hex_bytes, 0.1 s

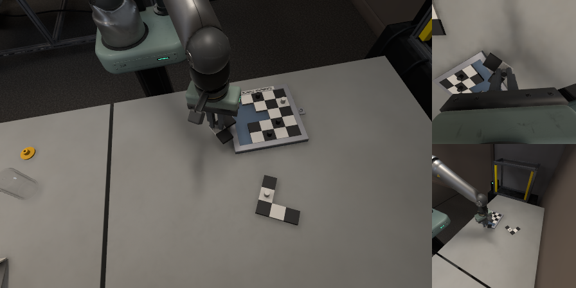R -37 529 357, 0 100 0, -97 0 24, 12. Camera 1447, -7 87 49, 100 8 0

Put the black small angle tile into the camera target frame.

7887BF7FC803804667FFF
